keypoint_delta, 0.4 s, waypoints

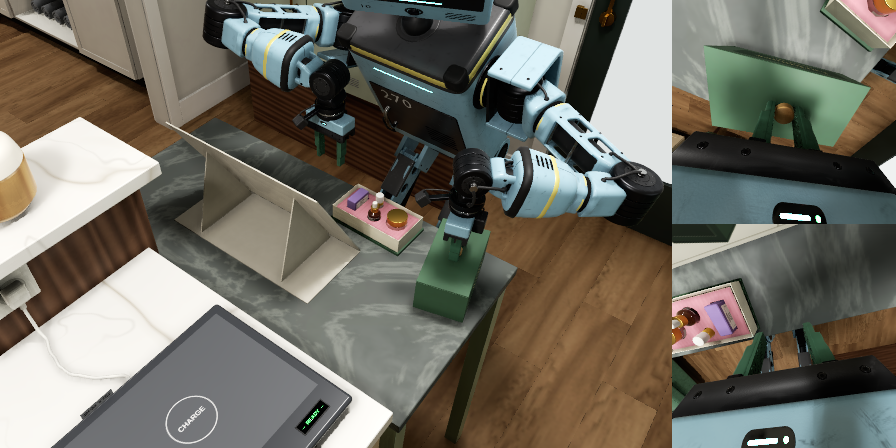R -15 907 1164, 0 100 -1, -77 0 63, 52. L 249 922 863, 0 100 0, 39 0 92, 25. Base. Camera 1022, 0 70 71, 100 0 0

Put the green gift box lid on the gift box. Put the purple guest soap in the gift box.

R473498540499501502499500502 L500500500494500487506500514 B500500500
